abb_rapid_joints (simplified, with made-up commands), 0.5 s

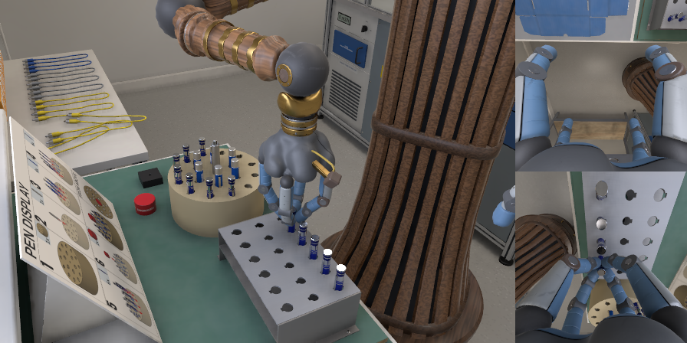R joints 43 76 -93 113 76 -92 149, 611 -132 940, 0 0 -100, 19 -98 0, 9, tips 0 -14 178, 14 0 178, 0 15 178, -14 0 178. L joints 53 101 -87 98 101 -91 148, 701 294 1148, 0 0 -100, 20 -98 0, 195, tips 0 110 179, 110 0 179, 0 -110 179, -110 0 179. Torso joints 348. Camera 1229 142 1482, -72 -41 -56, -50 87 1
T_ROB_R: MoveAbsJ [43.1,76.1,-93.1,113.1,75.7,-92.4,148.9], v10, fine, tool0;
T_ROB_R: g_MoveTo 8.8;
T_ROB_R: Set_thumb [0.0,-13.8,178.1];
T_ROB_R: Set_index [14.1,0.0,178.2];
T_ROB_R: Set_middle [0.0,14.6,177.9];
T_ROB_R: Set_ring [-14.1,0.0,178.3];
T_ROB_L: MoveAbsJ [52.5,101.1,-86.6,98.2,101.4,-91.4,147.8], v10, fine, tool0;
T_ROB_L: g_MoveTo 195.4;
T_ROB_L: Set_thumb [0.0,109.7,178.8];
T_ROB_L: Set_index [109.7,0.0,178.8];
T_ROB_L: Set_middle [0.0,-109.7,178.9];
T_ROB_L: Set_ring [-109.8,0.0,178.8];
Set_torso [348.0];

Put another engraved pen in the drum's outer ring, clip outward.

T_ROB_R: MoveAbsJ [42.8,83.3,-83.5,115.3,86.3,-98.4,145.2], v300, fine, tool0;
T_ROB_R: g_MoveTo 0.0;
T_ROB_R: Set_thumb [0.0,-8.0,175.2];
T_ROB_R: Set_index [3.1,0.0,172.6];
T_ROB_R: Set_middle [0.0,4.6,172.4];
T_ROB_R: Set_ring [-3.2,0.0,172.7];
